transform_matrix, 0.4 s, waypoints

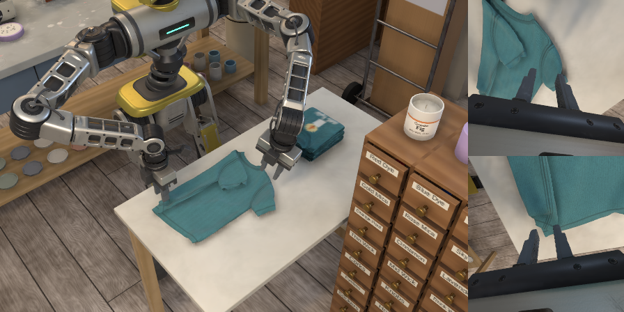R 334 -240 63, -2 0 -100, 100 2 -2, 25. L 491 23 107, -24 -7 -97, 93 28 -25, 33. Base. Camera 1237 -656 1139, -58 43 -70, 62 79 -2
right matrix: -0.021 1.000 -0.023 0.334 1.000 0.021 0.004 -0.240 0.005 -0.022 -1.000 0.063; gripper: 0.025
left matrix: -0.288 0.928 -0.237 0.491 0.958 0.279 -0.071 0.023 0.000 -0.248 -0.969 0.107; gripper: 0.033
base: 0.000 0.000 0.000

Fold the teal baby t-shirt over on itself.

right matrix: -0.062 0.997 -0.045 0.345 0.998 0.062 -0.002 -0.245 0.001 -0.045 -0.999 0.076; gripper: 0.030
left matrix: -0.288 0.928 -0.236 0.491 0.958 0.279 -0.071 0.023 0.000 -0.246 -0.969 0.107
